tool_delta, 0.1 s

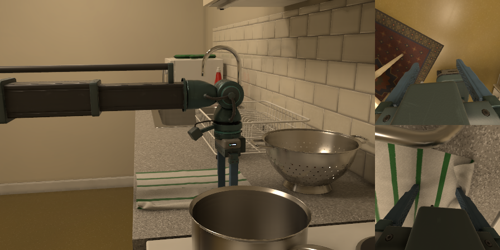R 92 347 814, 1 100 -1, 20 -1 -98, 80. L -1076 347 1415, 0 100 0, 99 0 14, 80. Camera 361, 0 22 98, 100 1 0

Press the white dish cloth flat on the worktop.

R500503500499500500499 L500500500500500500500
